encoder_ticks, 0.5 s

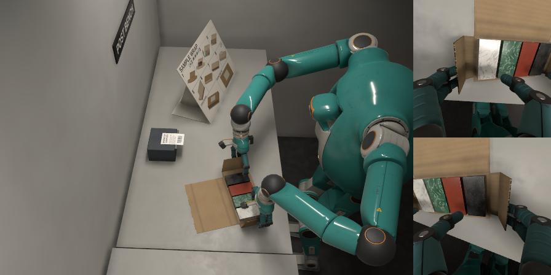R joints 82 9 -65 69 -100 82 -41, 418 151 59, -11 22 -97, 39 -89 -24, 70, tips 0 -42 142, 12 45 145, -12 44 144. L joints 26 90 -33 124 -92 65 -25, 340 332 58, 9 -22 -97, 40 -89 24, 69, tips 0 41 142, 12 -44 145, -12 -45 145. Torso joints 485. Base. Camera 421 989 1141, 11 -66 -74, -99 -17 1
2985,2150,1306,2836,912,2982,1581,70,0,-42,142,12,45,145,-12,44,144,2347,3067,1677,3458,1001,2788,1762,69,0,41,142,12,-44,145,-12,-45,145,485,0,0,2048

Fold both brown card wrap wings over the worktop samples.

3015,2091,1287,2789,898,2987,1607,79,0,-47,145,12,49,150,-12,48,150,2432,2987,1635,3460,940,2880,1838,79,0,47,145,12,-49,150,-12,-49,150,484,0,0,2048
